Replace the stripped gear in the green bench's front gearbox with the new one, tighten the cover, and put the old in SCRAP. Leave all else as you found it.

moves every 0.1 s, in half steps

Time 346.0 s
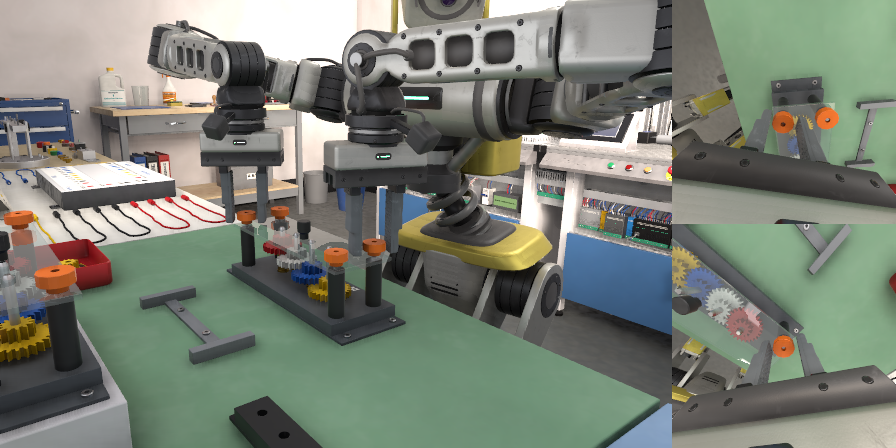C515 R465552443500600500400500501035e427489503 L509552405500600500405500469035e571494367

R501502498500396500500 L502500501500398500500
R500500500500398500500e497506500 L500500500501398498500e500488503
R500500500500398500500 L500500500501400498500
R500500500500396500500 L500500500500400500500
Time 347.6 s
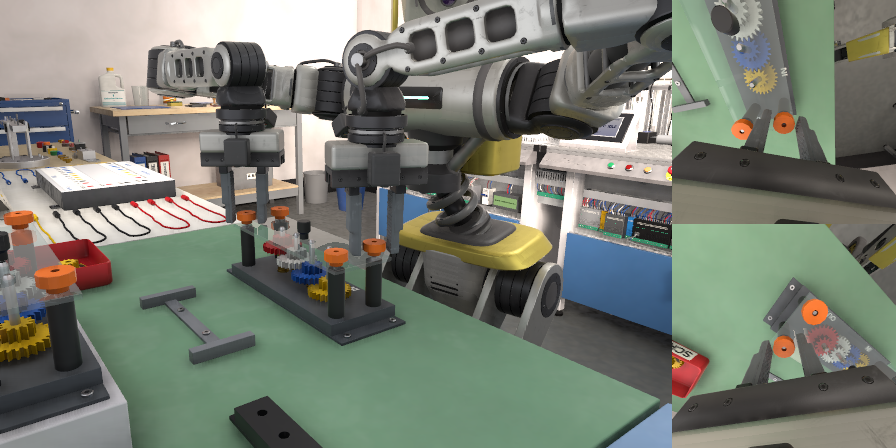C515 R465552442500600500600500499035e425498502 L509552405500600500597500525035e571484370

R500500500500478500500 L498500499500478500500
L500500500
R500500500500500500465 L500500500500500500465
hold
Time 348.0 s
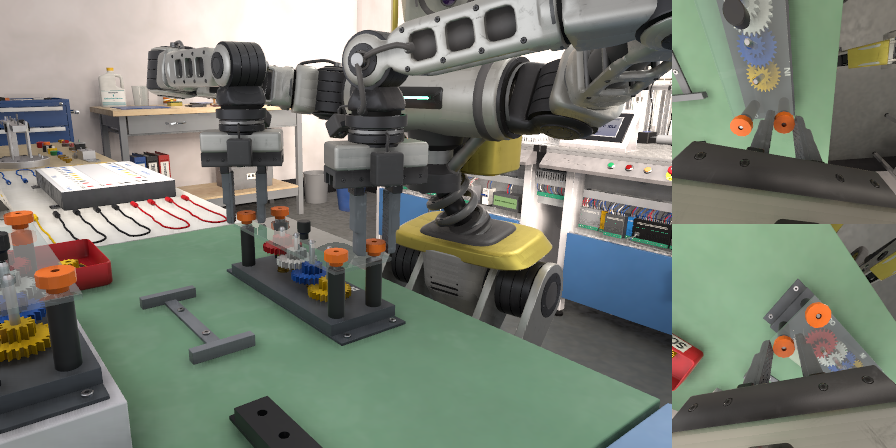C515 R465552442500600500600500503026e425498502 L509552405500600500596500530026e571484370

R500500500
hold
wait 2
R500500500500544500500 L500500500500544500500
R500500500500586500500e503488500 L500500500500586500500e503508497
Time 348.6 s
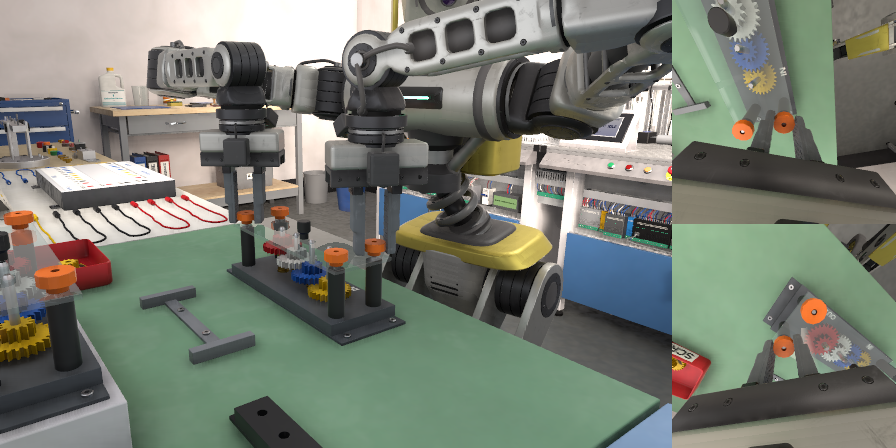C515 R465552442500600500598500481026e425498502 L509552405500600500600500508026e571484370

R500500500500602500500 L500500500500600500500
R500500500500604500500 L500500500500602500500
R500500500500604500500 L500500500500602500500e501510496
R500500500500602500500 L500500500500602500500
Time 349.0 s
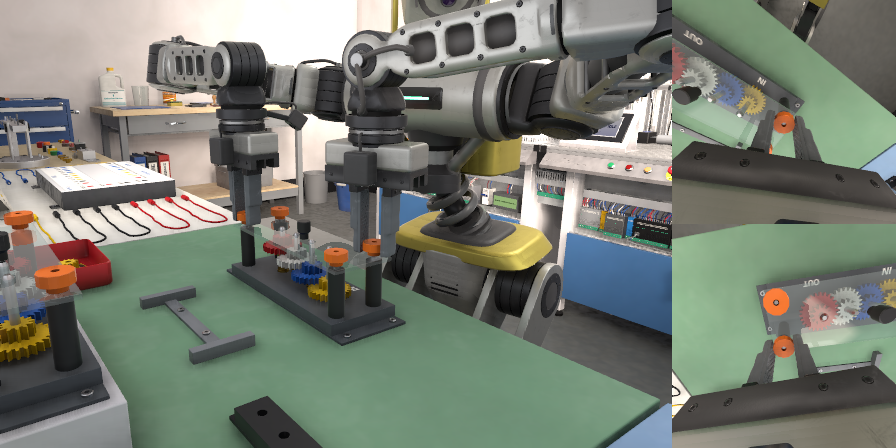C515 R465552442500600500565500424026e425496503 L509552405500600500583500445026e571487369

R500500500500602500500e503486500 L498500499499602502500
R500500500500604500500 L498500499499602502500
R500500500500604500500 L498500499500602500500
R500500500500604500500 L500500500500602500500e498508499
